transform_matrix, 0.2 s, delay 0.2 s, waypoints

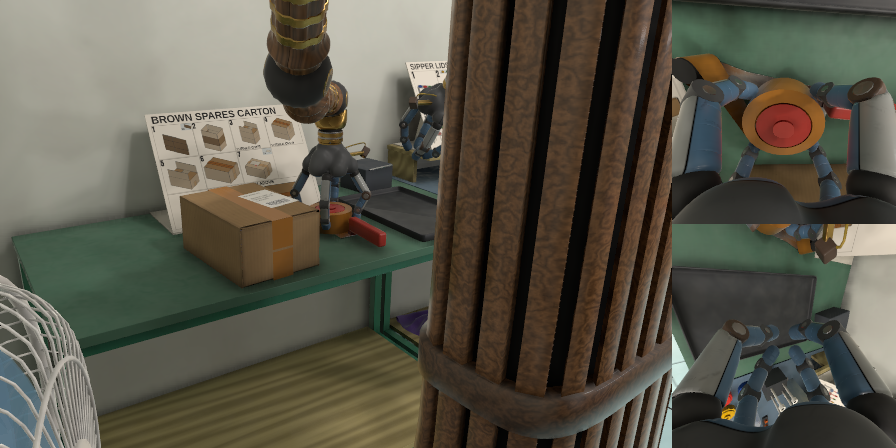R 558 -448 987, 51 4 -86, 60 -73 32, 28, tips 0 -24 179, 24 0 179, 0 24 179, -24 0 179. L 631 -225 837, 0 0 -100, -72 -69 0, 102, tips 0 61 178, 61 0 179, 0 -60 179, -59 0 179. Base. Camera -439 622 1296, 73 -59 -33, -63 -78 1
right matrix: 0.614 0.603 0.509 0.558 0.681 -0.731 0.043 -0.448 0.398 0.320 -0.860 0.987; gripper: 0.028; thumb: 0.000 -0.024 0.179; index: 0.024 0.000 0.179; middle: 0.000 0.024 0.179; ring: -0.024 0.000 0.179
left matrix: 0.689 -0.725 0.001 0.631 -0.725 -0.689 -0.003 -0.225 0.003 0.001 -1.000 0.837; gripper: 0.102; thumb: 0.000 0.061 0.178; index: 0.061 0.000 0.179; middle: 0.000 -0.060 0.179; ring: -0.059 0.000 0.179
base: 0.000 0.000 0.000

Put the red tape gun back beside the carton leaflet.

right thumb: 0.000 -0.023 0.179; index: 0.024 0.000 0.180; middle: 0.000 0.024 0.180
left matrix: 0.692 -0.722 0.003 0.632 -0.722 -0.692 0.000 -0.226 0.002 -0.002 -1.000 0.853; gripper: 0.086; thumb: 0.000 0.041 0.174; index: 0.030 0.000 0.170; middle: 0.000 -0.030 0.170; ring: -0.028 0.000 0.170
